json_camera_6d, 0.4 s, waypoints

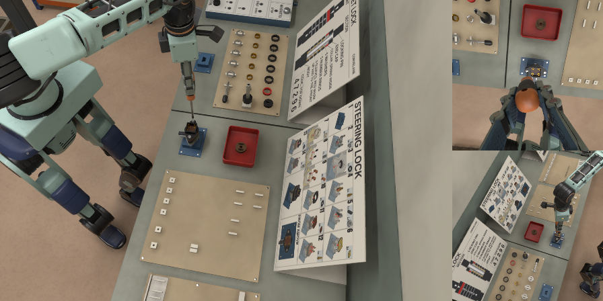R -100 -180 910, 0 49 87, 20 85 -48, 31. Base. Camera 1768, 0 -49 -87
{"arm": {"position": [-0.100, -0.180, 0.910], "rotation": [0.979, -0.178, 0.100, 0.204, 0.853, -0.481], "gripper": 0.031}, "base": [0.000, 0.000, 0.000]}

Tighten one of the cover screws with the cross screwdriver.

{"arm": {"position": [-0.101, -0.178, 0.912], "rotation": [0.946, -0.283, 0.158, 0.324, 0.828, -0.458], "gripper": 0.022}, "base": [0.000, 0.000, 0.000]}
